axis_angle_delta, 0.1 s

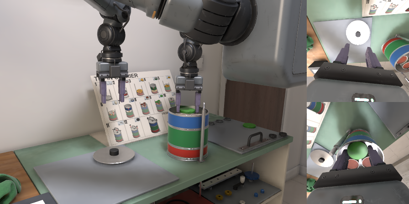R 331 2 162, 0 0 -100, -62 -78 0, 59. L 419 266 217, 0 0 -100, -25 -97 0, 50. Base. Camera -370 693 414, 78 -59 -23, -60 -80 1

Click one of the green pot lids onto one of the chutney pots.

right position: 0.0 0.0 -0.4; gripper: 4.9
base: 0.0 0.0 0.0
